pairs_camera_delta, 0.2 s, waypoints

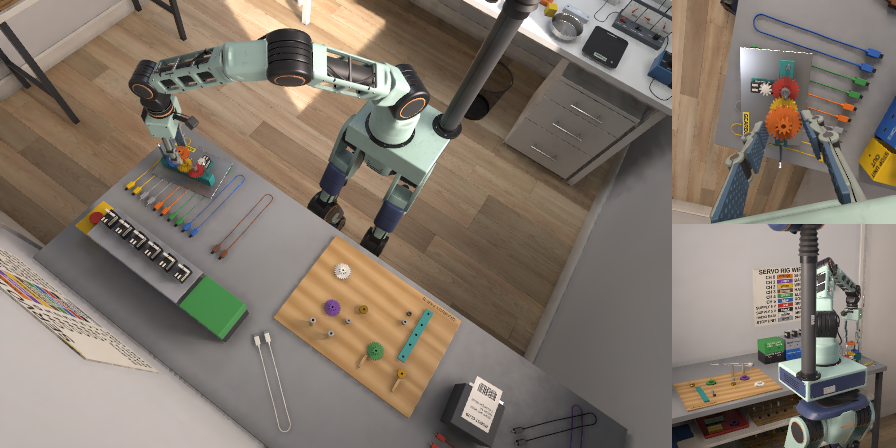R -459 -216 1165, -11 39 91, -4 92 -40, 50. Base. Camera 1173, 11 -40 -91

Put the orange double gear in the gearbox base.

position x=-1 y=+2 z=+2 grip=-6 | base forward=+0 left=+0 turn_left=+0.0
